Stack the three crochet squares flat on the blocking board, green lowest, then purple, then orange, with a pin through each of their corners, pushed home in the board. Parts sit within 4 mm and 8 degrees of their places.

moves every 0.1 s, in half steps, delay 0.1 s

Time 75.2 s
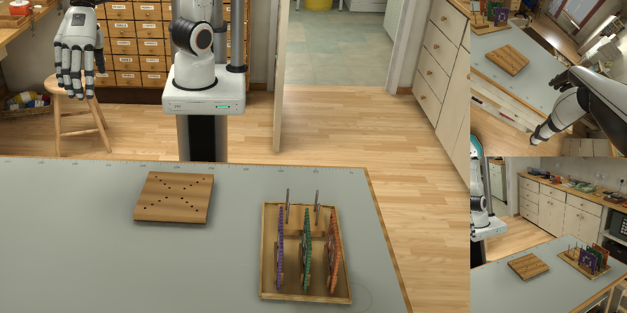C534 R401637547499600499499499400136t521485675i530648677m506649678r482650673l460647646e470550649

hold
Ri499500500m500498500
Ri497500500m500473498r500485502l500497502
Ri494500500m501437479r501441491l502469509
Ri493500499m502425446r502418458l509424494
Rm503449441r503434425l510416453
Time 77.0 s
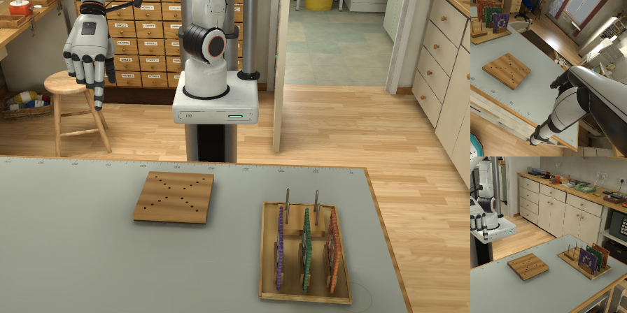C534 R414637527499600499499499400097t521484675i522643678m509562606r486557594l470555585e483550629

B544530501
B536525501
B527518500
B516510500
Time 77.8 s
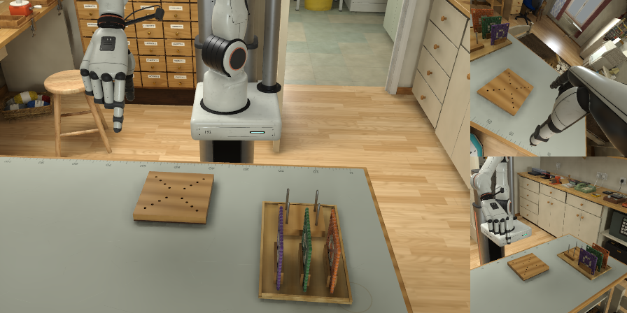C534 R429637504499600500499500400097t521484675i522643678m509562606r486557594l470555585e498550606

hold
hold
R516504495500506500500t500502501i500503499
R535508489500512500500t500505501i500497501m500500499r500500499l500500499
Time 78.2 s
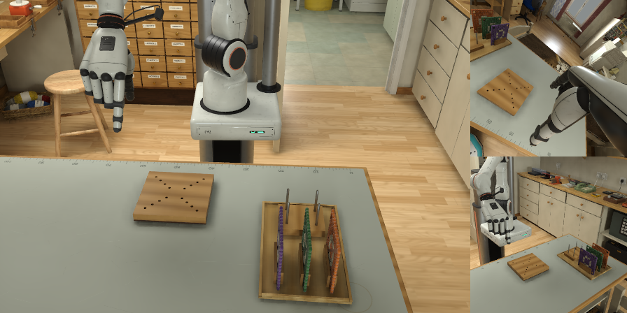C534 R429637504499600500499500400097t521484675i522643678m509562606r486557594l470555585e498550606

R557512483500518500500t500517504i500485503m500500496r500500496l501501497
R570512476499524502500t500504501i500498500m500499500r499500500l501500500
R576512473499526502500t500502500i500501499m500500501r500500501
R573510474500524500500t500500499i500501498m500500502
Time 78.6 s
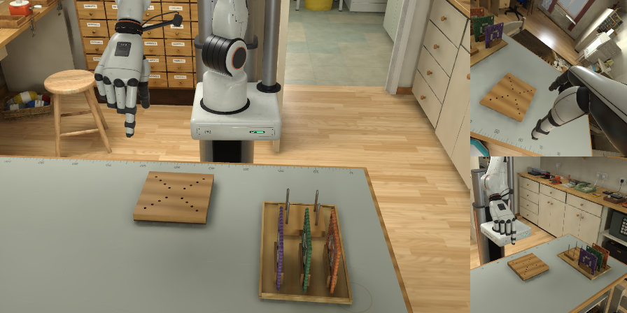C534 R440640500499600500485500401081t522495678i522633680m509562604r486557592l470556583e502551612

R569512474498522499500t500506499i500493499
R567512473498522499500t500508499i500498499
R566514474498522499500t500509500i500496500
R566514474498522499500t500504500i500495500
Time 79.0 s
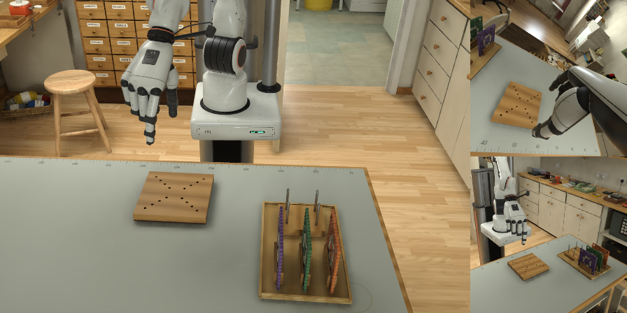C534 R456643494499600501468500405075t522500677i522632678m509562605r486557594l470555585e500552619

R566514474498522499500t500505500i500491500
R567514473498524499500t500509500i500495500
R569516474498524499500i500492500m500500498r500500498l500500499
R557514479498520499500t499500500i500496500m500501500r499500500l500501500
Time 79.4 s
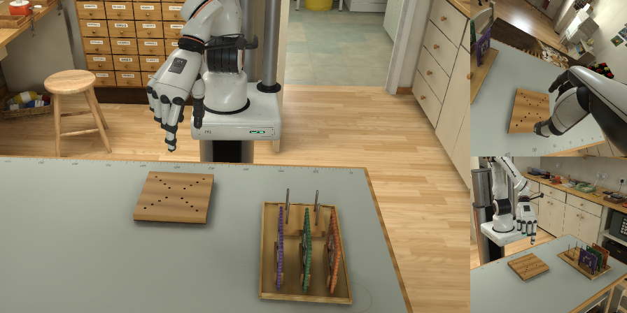C534 R470646489499600500452499412063t522508677i522624678m509562605r486557594l470555585e494551618

R542510486501514498500t500502500i500495500m500500501r500500501l500500501
R522506494501506498500i500497500m500500501r500500501l500500501
hold
Rt500503500
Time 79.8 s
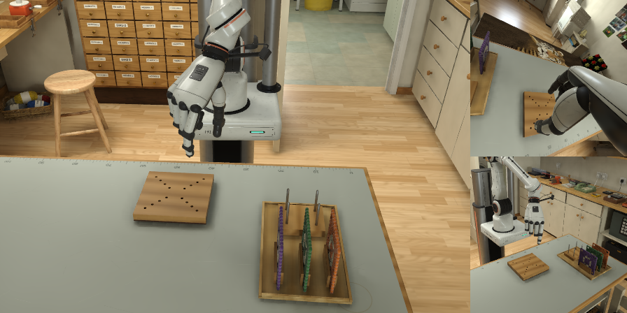C534 R480649485498600500442499418056t522513677i522618678m509562606r486557594l470555585e492550613

Rt500505500i500493500m500500499r500500499l501500499
Rt500516499i501482499m500500496r500500496l501500496
Rt500500499i500501500m500500501r499500500l501500500
R508500498500504500500t499499500i499506500m500500502r500500502l500500501
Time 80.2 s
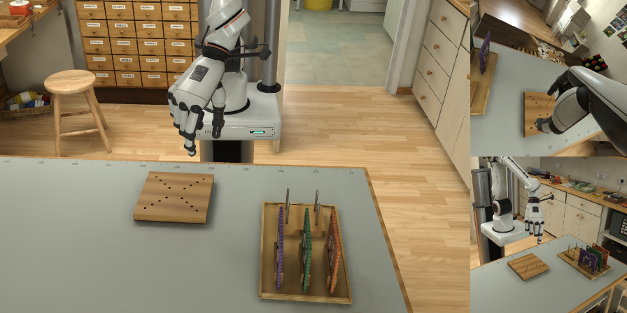C534 R480649486499600500443499418043t522520677i522608678m509562604r486557592l470555583e492550613

R524502490500508500500t500495500m500500502
R542504482500512500500t500503500i500498500
R556508476500518500500
R567510473500522500500t500507500i500495500
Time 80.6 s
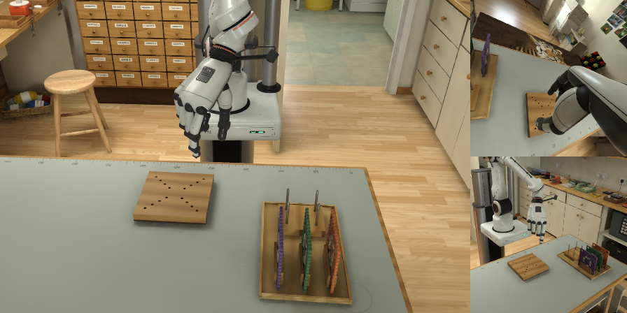C534 R485649483499600500438499421047t522519677i521613678m509562606r486557594l470555584e491550609

R568510471500522500500i500495500
R568510471501522498500t500504500i500495500
R571510470501522498500t500504500i500495500
R572508471501522498500t500504500i500495500
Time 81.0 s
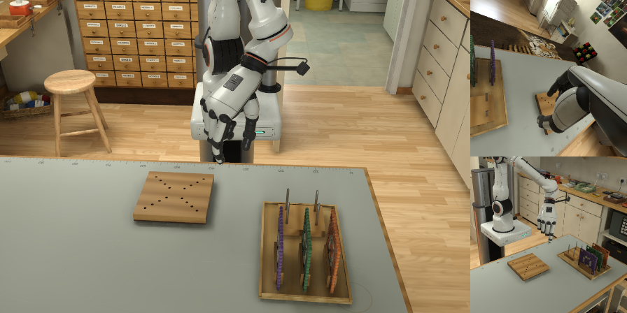C534 R500651477499600500425499433037t522526677i522607678m509562605r486557594l470555584e494549595

R574506472501522498500t500504500i500495500
R571508474501520498500t500508500i500491500
R568514475501518498500t500504500i500495500
R562524477501516498500t500504500i500495500
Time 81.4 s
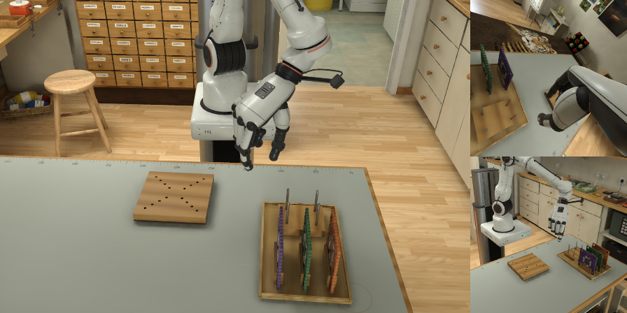C534 R516653471499600500415499447028t521532677i522600678m509562605r486557594l470555584e501552580

R559536479500512500500t500504500i499495500
R546542486498506499500i499495500
R528540495499502497500t500504500i500496500
R512526499t500501500
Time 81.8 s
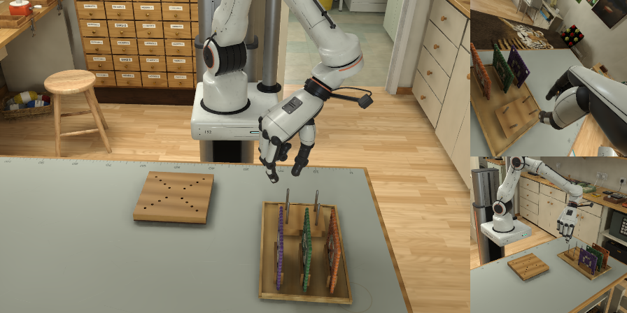C534 R529661467498600500410498456019t522537677i521594678m509562605r486557594l470555584e510557569

Rt500506499i501492498m500500498r500500498l500500499
Rt500502500i500499500m500500501r499500500l501500500
Rt500503499i500497499m499500500r500500499
Rt500499500i499503500m500500501r500500501l500500501
